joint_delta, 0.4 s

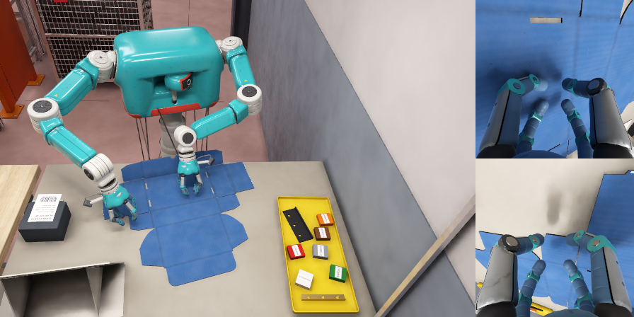R joints 72 57 -71 78 92 -62 -100, 596 -280 42, 26 24 -94, -69 73 0, 40, tips 0 -27 123, 27 0 123, 0 26 123, -27 0 123. L joints 85 14 -82 77 -122 74 128, 529 -40 21, 45 -3 -89, 67 68 31, 29, tips 0 22 123, 21 0 122, 0 -21 123, -22 0 123. Torso joints 431. Base. Camera 1393 -241 1061, -66 29 -70, 34 94 7

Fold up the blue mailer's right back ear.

R493472480465499527487501t500500500i500500500m500500500r500500500 L487493488490497491499536t500500501i532500505m500464504r500500500 B500500500
